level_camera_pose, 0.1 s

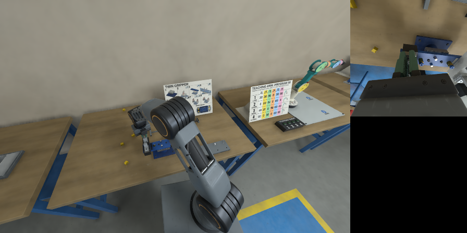R -200 617 432, 0 100 0, 83 0 56, 8. Base. Head -10 46. Camera 763, 0 72 69, 100 0 0
R450654358500600500583500556008 B500500500 E500500

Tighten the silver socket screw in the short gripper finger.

R451655358500600500594500534000 E501500
